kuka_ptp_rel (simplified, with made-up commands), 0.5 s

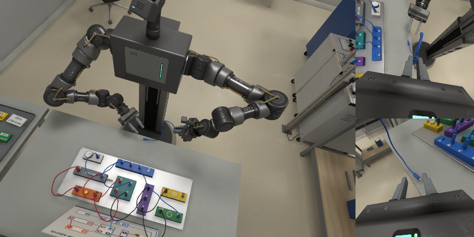R joints 50 30 -123 134 35 -45 -150, 296 23 889, 35 80 -50, 92 -40 0, 39. L joints 114 66 -116 135 -47 29 -118, 338 233 1069, -21 -62 -76, -96 27 4, 12. Torso joints 780. Base. Camera 885 224 1986, -56 0 -83, -24 96 16

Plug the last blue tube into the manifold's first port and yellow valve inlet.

R: PTP_REL {A1 -0.10, A2 -0.05, A3 0.06, A4 0.08, A5 0.10, A6 -0.14, A7 -0.21}
L: PTP_REL {A1 -3.91, A2 -4.04, A3 6.75, A4 -0.47, A5 16.15, A6 4.31, A7 10.25}
L: GRIP(0.5)
